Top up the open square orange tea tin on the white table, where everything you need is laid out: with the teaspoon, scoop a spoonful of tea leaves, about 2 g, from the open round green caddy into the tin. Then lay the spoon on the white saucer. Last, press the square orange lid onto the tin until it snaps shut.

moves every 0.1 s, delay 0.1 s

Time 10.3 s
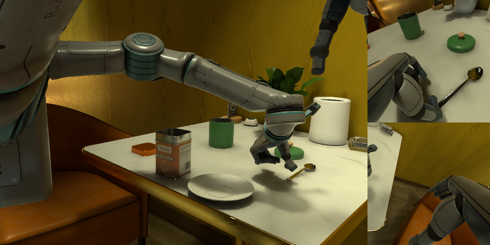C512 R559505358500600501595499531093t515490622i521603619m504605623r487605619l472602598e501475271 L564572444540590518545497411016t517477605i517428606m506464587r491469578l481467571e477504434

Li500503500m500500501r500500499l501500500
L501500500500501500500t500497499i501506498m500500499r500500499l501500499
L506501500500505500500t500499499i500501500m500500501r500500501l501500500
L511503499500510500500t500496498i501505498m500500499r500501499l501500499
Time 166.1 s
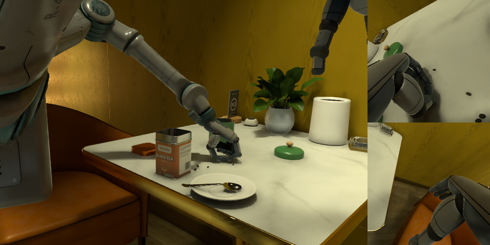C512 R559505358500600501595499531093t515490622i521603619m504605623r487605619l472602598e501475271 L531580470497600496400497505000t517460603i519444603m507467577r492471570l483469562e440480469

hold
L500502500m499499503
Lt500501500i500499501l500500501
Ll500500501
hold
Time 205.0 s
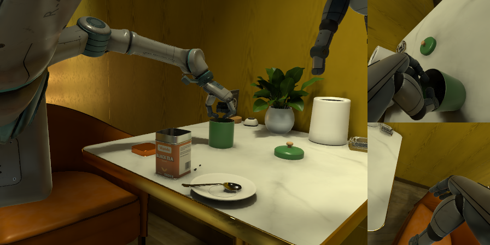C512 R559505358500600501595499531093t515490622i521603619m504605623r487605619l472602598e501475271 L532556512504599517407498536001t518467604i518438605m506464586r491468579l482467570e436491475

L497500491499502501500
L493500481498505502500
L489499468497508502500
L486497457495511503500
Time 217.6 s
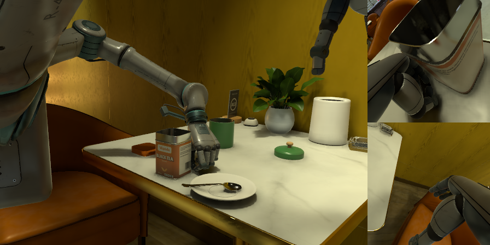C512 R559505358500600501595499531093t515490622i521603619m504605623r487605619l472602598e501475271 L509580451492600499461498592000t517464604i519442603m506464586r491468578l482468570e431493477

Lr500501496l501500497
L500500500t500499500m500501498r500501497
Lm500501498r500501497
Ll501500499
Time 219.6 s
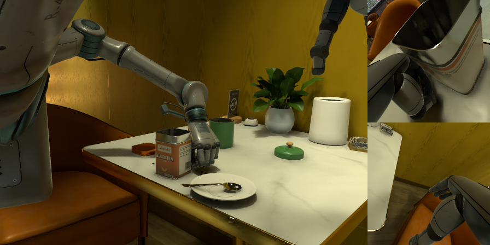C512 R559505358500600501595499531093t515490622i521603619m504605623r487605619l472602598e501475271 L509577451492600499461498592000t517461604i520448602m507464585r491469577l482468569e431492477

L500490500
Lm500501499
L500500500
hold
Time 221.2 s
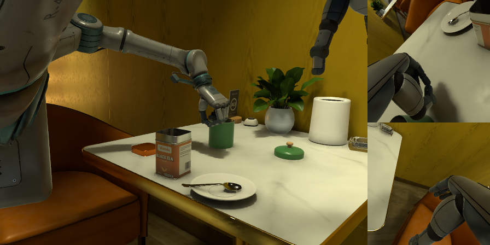C512 R559505358500600501595499531093t515490622i521603619m504605623r487605619l472602598e501475271 L524556490500600507427495568000t517461603i520448602m507465584r491469576l482468568e431488476

L514497538505482496500
L513501535505483496500
L514502534505483495500
L512503527504485496500
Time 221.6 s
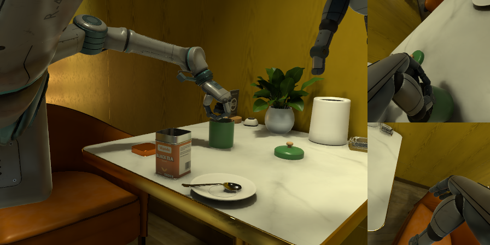C512 R559505358500600501595499531093t515490622i521603619m504605623r487605619l472602598e501475271 L530556506503599514411497546000t517461603i520448602m507465584r491469576l482468568e434490475

L509503519503489497500
L504502510
hold
L500500500501500500500
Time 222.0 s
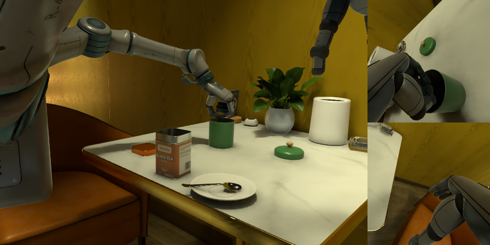C512 R559505358500600501595499531093t515490622i521603619m504605623r487605619l472602598e501475271 L532556512504599517407498537000t517461603i520448602m507465584r491469576l482468568e436492475

hold
hold
hold
Lt501500500i500498500m500500501
Lt501503501i499493501m499499502r500500501l500499502
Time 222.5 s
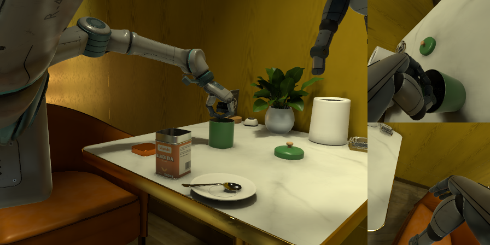C512 R559505358500600501595499531093t515490622i521603619m504605623r487605619l472602598e501475271 L532556512504598517407497537000t517461604i520448602m507465584r491469576l482468568e436491475

Lt500505502i498491502m499499503r500499502
Lt500505502i499492502
Lt500503500
Lt500501499
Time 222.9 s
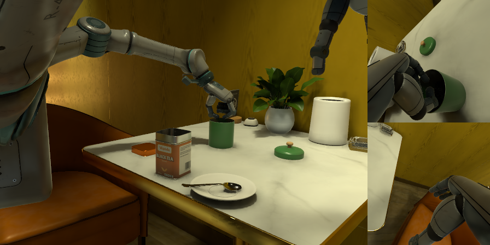C512 R559505358500600501595499531093t515490622i521603619m504605623r487605619l472602598e501475271 L532556512504598517407497537000t518466605i519439604m506464587r491468578l481468570e436491475

hold
Lt500501499i499499500
hold
hold
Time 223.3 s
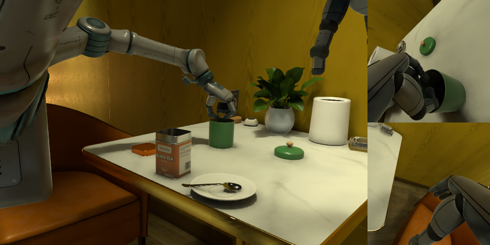C512 R559505358500600501595499531093t515490622i521603619m504605623r487605619l472602598e501475271 L532556512504598517407497537001t518467604i518438604m506464587r491468578l481468570e436491475

L494499498
L486498496
L473496493
L463497490499500500500
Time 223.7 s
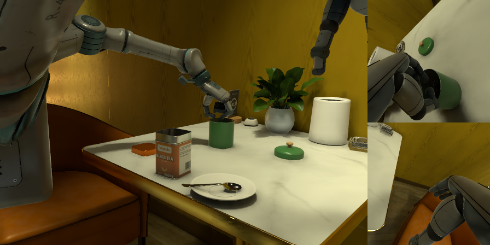C512 R560505358500600501595500531093t515490622i521603619m504605623r487605619l472602598e501475271 L526555510504598518407497537001t518467604i518438604m506464587r491468578l481468570e427488477

L463505488496501501500
L467516487493502503500e474502505
L470526487489503505500
L473531488487504506500
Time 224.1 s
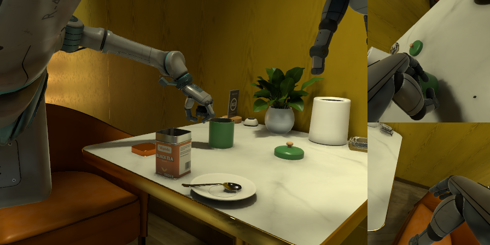C512 R559505357500600501595499531093t515490622i521603619m504605623r487605619l472602598e501475271 L511561504501600508408498539001t518467604i518438604m506464587r491468578l481468570e414489479

L477531491490503505500
L482528493493502504500
L488522494
L494514497
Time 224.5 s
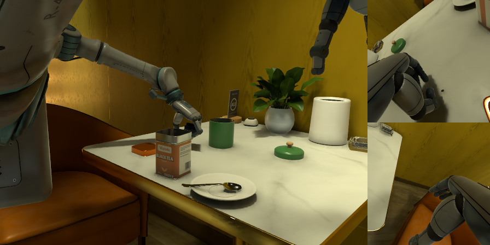C512 R559505358500600501595499531093t515490622i521603619m504605623r487605619l472602598e501475271 L503573500496600497410498543001t518467604i518438604m506464587r491468578l481468570e412494481

L497506499
L499502500
hold
hold
L500503499
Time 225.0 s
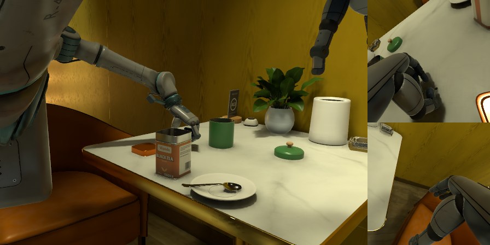C512 R559505358500600501595499531093t515490622i521603619m504605623r487605619l472602598e501475271 L502575500496600497410498543001t518467604i518438604m506464587r491468578l481468570e412495481

L499506499
L499508499
L499509498
L499508498
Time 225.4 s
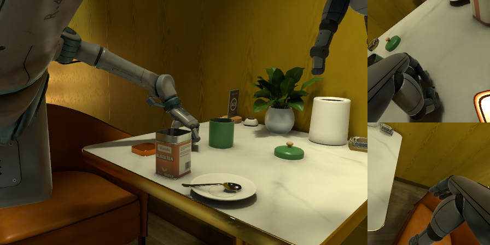C512 R559505358500600501595499531093t515490622i521603619m504605623r487605619l472602598e501475271 L502578499496600497410497543001t518467604i518438604m506464587r491468578l481468570e412496481

L498506499
L499503499
hold
hold
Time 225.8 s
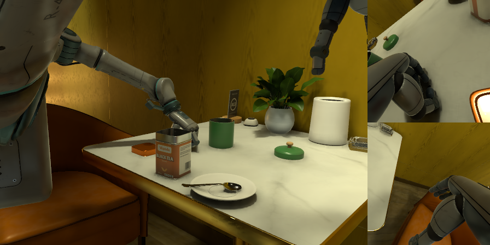C512 R559505358500600501595499531093t515490622i521603619m504605623r487605619l472602598e501475271 L501580499496600497410498542001t518467604i518438604m506464587r491468578l481468570e412497481

hold
L500501501i500499501
L500502502
hold
Lt500495501i500504500
Lt500498499i500502499m500500499r500501499l501500500
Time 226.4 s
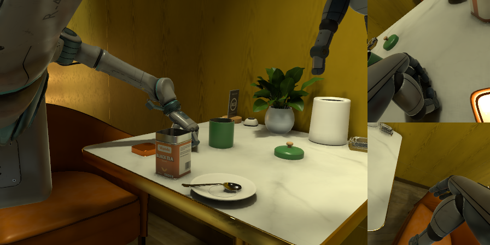C512 R559505357500600501595499531093t515490622i521603619m504605623r487605619l472602598e501475271 L501580499496600497410498543001t518467604i519438604m506464587r491468578l481468570e412497481

Lt500496498i500504498m501502496r500501496l501501497
Lt500497498i500503498l502501496
Lm500502496r500501496
Lt500498500i500502500m500502496r500501496l502500496
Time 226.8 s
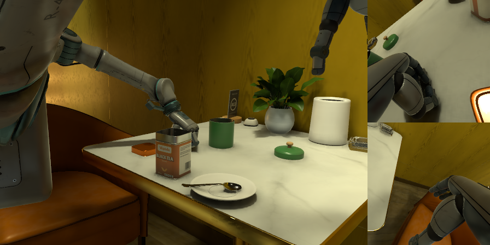C512 R559505358500600501595499531093t515490622i521603619m504605623r487605619l472602598e501475271 L501580499496600497410498543000t518462602i519442602m507466584r491469575l482469567e412497481

Lt500498500i500502500m500502496r500501496l501501496
Lt500502502i500499502m500497505r500499504l499499505
L500501500t500502502m500497505r500499503l499499506
hold
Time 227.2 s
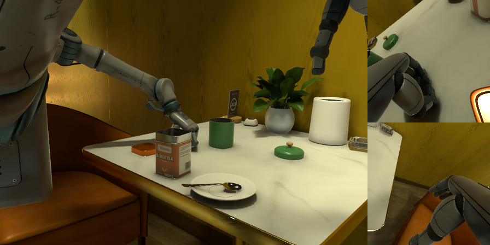C512 R559505358500600501595499531093t515490622i521603619m504605623r487605619l472602598e501475271 L501580499496600497410498543000t518461603i519444603m507466583r492470575l482469566e412497481

Lm500499502r500500502
Li499498501r500500501l500499502
hold
Li499497501
hold
Li499497502
hold
Lt500496501i500503500
hold
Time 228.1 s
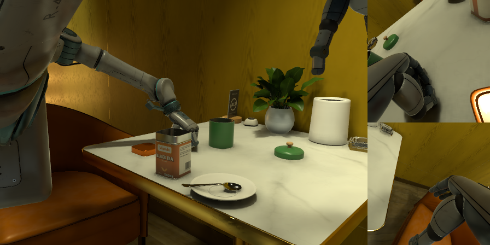C512 R559505357500600501595499531093t515490622i521603619m504605623r487605619l472602598e501475271 L501580499496600497410498543000t518462604i519442603m507464587r492469578l482468570e412497481

Lt500496500i501504499
Li501504499
L500502500i501504499
Li501504499
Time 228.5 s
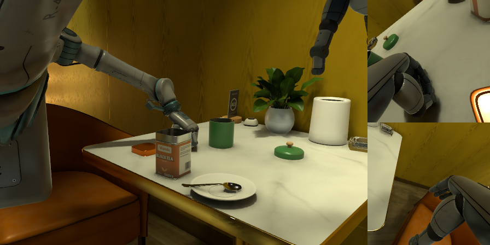C512 R559505357500600501595499531093t515490622i521603619m504605623r487605619l472602598e501475271 L501580499496600497410498543000t518458603i520446603m507464587r492469578l482468570e412497481

L500501500t500503500i500501499
L500497500t500502500i500501499m500500499r500500499l501500499
L500493501r500500498
L501487501m500501498
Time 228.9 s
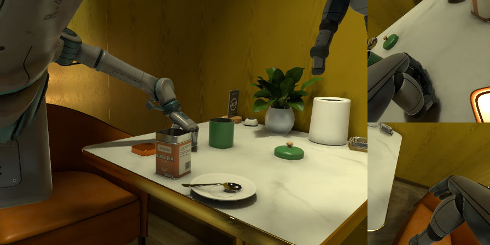C512 R559505358500600501595500531093t515490622i521603619m504605623r487605619l472602598e501475271 L501580499496600497410498543000t517460604i520447602m507464586r492469578l482468570e412496481

L501486500r500501498l501500499
L500492500
hold
hold
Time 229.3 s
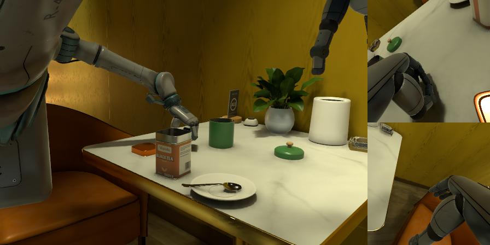C512 R559505358500600501595499531093t515490622i521603619m504605623r487605619l472602598e501475271 L501575499496600497410498543000t517460604i520448602m507465585r492469576l482468568e411495481

Lr500500499
hold
hold
L502497500
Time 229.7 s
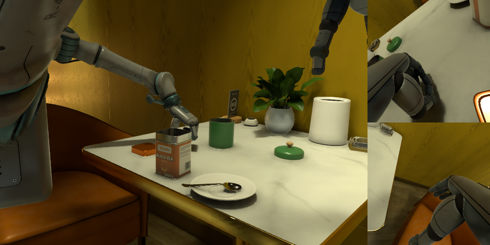C512 R559505358500600501595499531093t515490622i521603619m504605623r487605619l472602598e501475271 L501575499496600497410498543000t517461604i520448602m507465585r492469576l482468568e411495481

L504492501
L508485503
L513478505501499499500
L519472507504499498500
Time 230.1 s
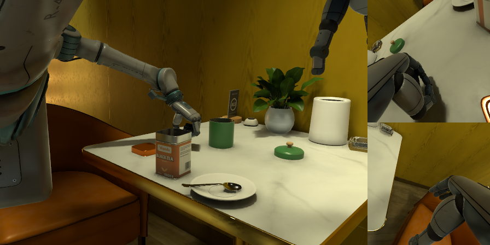C512 R559505358500600501595499531093t515490622i521603619m504605623r487605619l472602598e501475271 L505569501496600497409498542000t517461604i520448602m507465585r492469576l482468568e413493480

L525469510507498497500
L528473512507498497500
L532478513507498497500
L535488513507498497500
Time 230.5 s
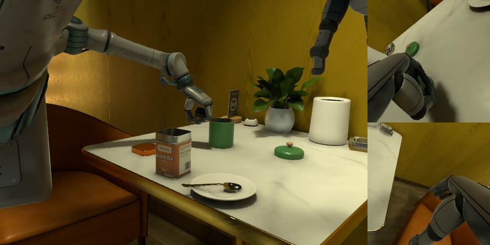C512 R559505358500600501595499531093t515490622i521603619m504605623r487605619l472602598e501475271 L517557506500600507408498539000t517461604i520448602m507465585r492469576l482468568e422489478

L536497512507498497500
L533501510506498497500
L525501507505498497500
L515500504
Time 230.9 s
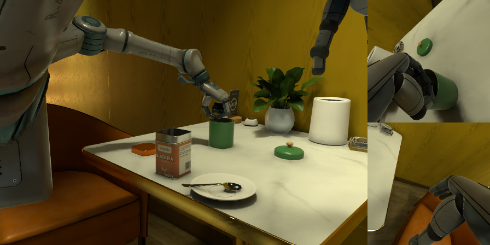C512 R560505358500600501595499531093t515490622i521603619m504605623r487605619l472602598e501475271 L531557511504599516407498536000t517461604i520448602m507465585r492469576l482468568e434491475

hold
hold
hold
Li500499500
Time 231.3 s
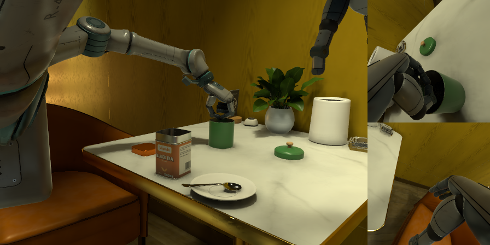C512 R559505358500600501595499531093t515490622i521603619m504605623r487605619l472602598e501475271 L532556511504599517407498536000t517461604i520448602m507465585r492469576l482468568e435491475

Lt500503501i499496501m500499501r500500501l500500501
Lt500505502i498492502m500499502l500500502
Lt500506501i498492502r499499502
Lt500504500i499494501
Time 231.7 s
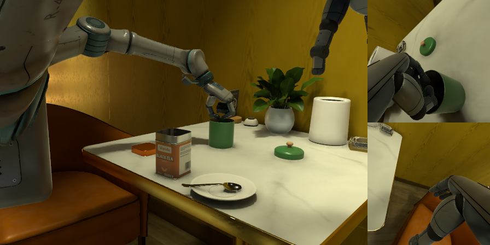C512 R559505358500600501595499531093t515490622i521603619m504605623r487605619l472602598e501475271 L532556511504599517407498536000t517465605i519441604m507464586r492469577l482468570e435491475

Lt500502499
hold
Li500499500
Lt500501500
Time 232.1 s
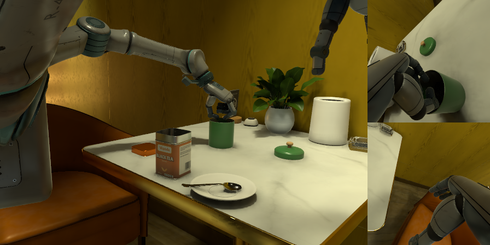C512 R559505358500600501595499531093t515490622i521603619m504605623r487605619l472602598e501475271 L532556511504599517407498536001t517466604i518438604m507464587r491468579l482468570e435491475

hold
L494500498499499500500
L485499493498497501500
L472498488497494502500
L460498483495491502500
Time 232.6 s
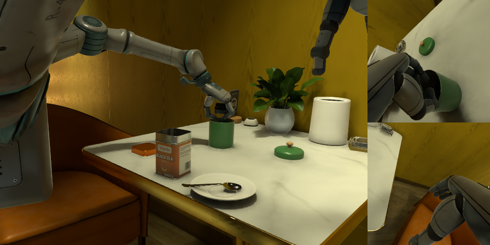C512 R560505358500600501595500531093t515490622i521603619m504605623r487605619l472602598e501475271 L528556509503599515406498533002t518467604i518437604m507464587r491468579l482468570e427488477

L455499478493490502500
L456502475493489502500e452487501
L462507471494489502500
L467512466494489502500
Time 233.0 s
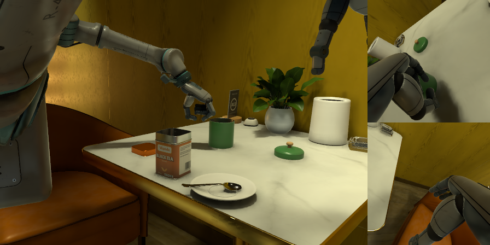C512 R559505358500600501595499532093t515490622i521603619m504605623r487605619l472602598e501475271 L509557499499600506402498518002t518467604i518437604m507464587r491468579l482468570e406482477

L470515464494489501500
L469516463494489501500
L471516464494489501500e485477486
L472518464494489501500e501460479
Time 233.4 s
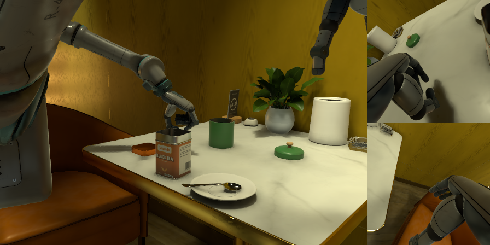C512 R559505358500600501595499531093t515490622i521603619m504605623r487605619l472602598e501475271 L496563482499600497400499501002t518467604i518437604m507464587r491468579l482468570e395477473

L476518468495490501500e515457477
L484517472497493501500e526464479
L489517476498495501500
L492517479498495500500
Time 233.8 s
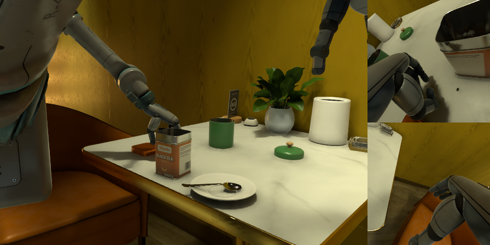C512 R559505357500600501595499531093t515490622i521603619m504605623r487605619l472602598e501475271 L487571468499600491401498488002t518467604i518437604m507464587r491468579l482468570e405460464

L494515483
L496514488500498500500
L499512493
L501509496
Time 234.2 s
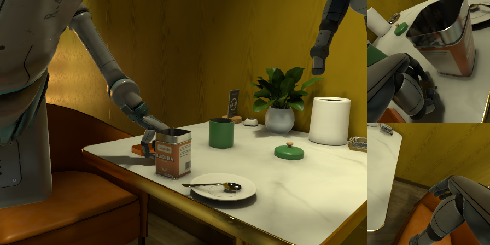C512 R559505358500600501595499531093t515490622i521603619m504605623r487605619l472602598e501475271 L484577461499600490401497483002t518467604i518437604m507464587r491468579l482468570e415458461

L501505499
L500502500
hold
hold
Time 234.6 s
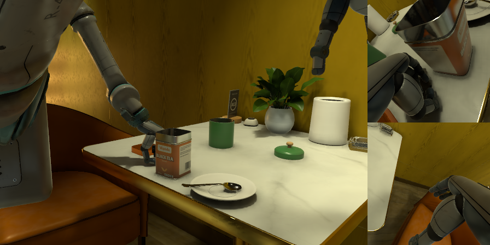C512 R559505358500600501595499531093t515490622i521603619m504605623r487605619l472602598e501475271 L485579461499600490401497483002t518467604i518437604m507464587r491468579l482468570e416458461

hold
L500502498
L500504497
L501504498
L500503499t500495500i500504500
